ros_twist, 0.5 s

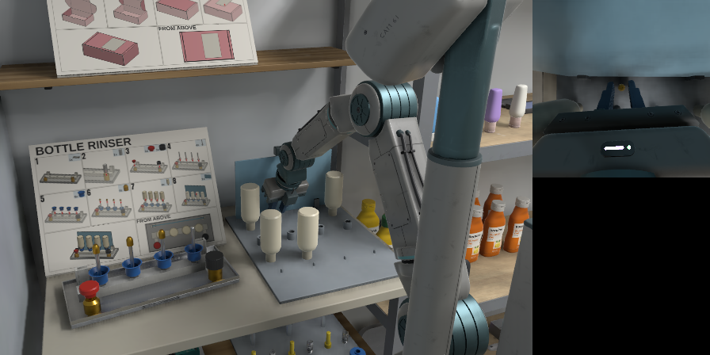R 692 33 32, 50 3 -87, 8 -100 1, 25. Base. Camera -456 497 633, 87 -33 -38, -35 -94 0

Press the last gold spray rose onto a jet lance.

twist: {linear: {x: 0.000, y: 0.001, z: -0.012}, angular: {x: 0.00, y: 0.00, z: 0.00}}
gripper: {position: 0.000}
cmd_vel: {linear: {x: 0.000, y: 0.000}, angular: {z: 0.000}}
